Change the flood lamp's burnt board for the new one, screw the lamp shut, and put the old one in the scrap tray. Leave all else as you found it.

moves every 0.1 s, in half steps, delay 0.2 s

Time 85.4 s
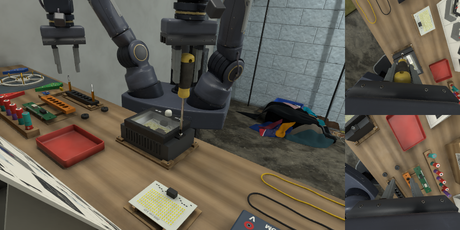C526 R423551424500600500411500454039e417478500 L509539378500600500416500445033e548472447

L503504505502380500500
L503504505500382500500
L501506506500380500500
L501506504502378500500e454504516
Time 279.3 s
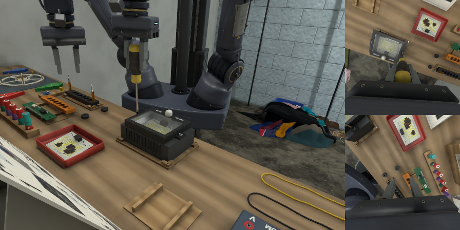C526 R423551423500600500412500453039e416479500 L477540403500600499418501557029e547476440

L502510502502620500500
L504510501502620500500
L504510501502618500500
L504510501502620500500
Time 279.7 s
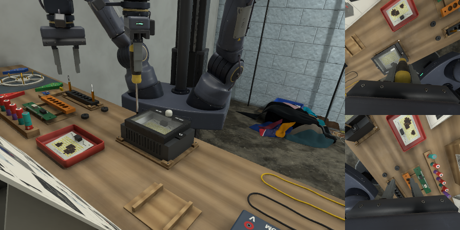C526 R423551423500600500412500453039e416479500 L477540404500600499491501600029e549477436

L504510501502620500500
L502510500502620500500
L502510500502620498500e507518466
L502510500502622498500e507520466
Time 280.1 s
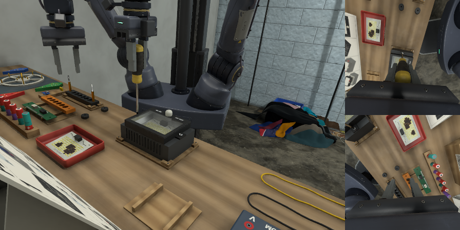C526 R423551423500600500412500453039e416479500 L478540404500600499569501572029e551479432

L502510500502622500500
L502510500502618500500
L502510500502622498500
L500510500502618498500
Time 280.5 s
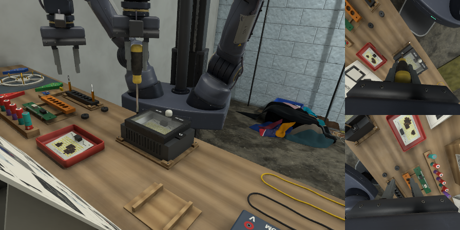C526 R423551423500600500412500453039e416479500 L478540403500600499600500493029e552483427

L500510500502618498500
L502510500502602500500
L502510500502582500500
L502510502500556500500
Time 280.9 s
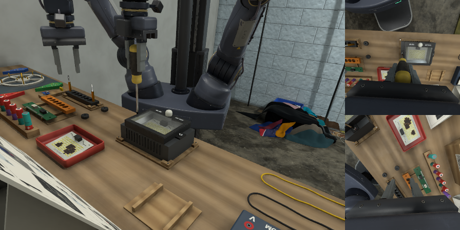C526 R423551423500600500412500453039e416479500 L478540403500600500563500423029e553486422

L502510502500540500500
L502510502500522500500
hold
hold
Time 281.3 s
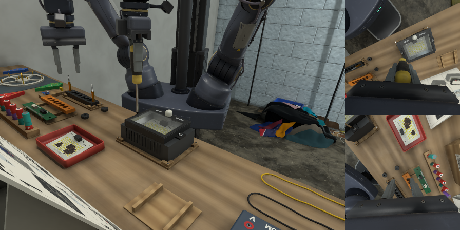C526 R423551423500600500412500453039e416479500 L478540403500600500538500407029e553488420

L502500500
L502492502500494500500
L502490502500454500500
L505490503500412500500
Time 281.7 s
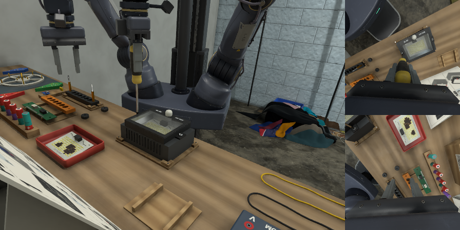C526 R423552423500600500412500453039e416479500 L478540402500600500539500408029e553488420

L504496501500390500500
L504498501498388500500
L505498503500386500500
L503498505500386500500
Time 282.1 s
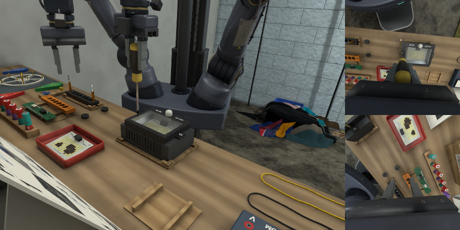C526 R423551423500600500412500453039e416479500 L478539403500600500590500457029e553484425

L503498503500384500500
L503498503500386500500
L503498503500388500500
L503498503500386500500e495492513
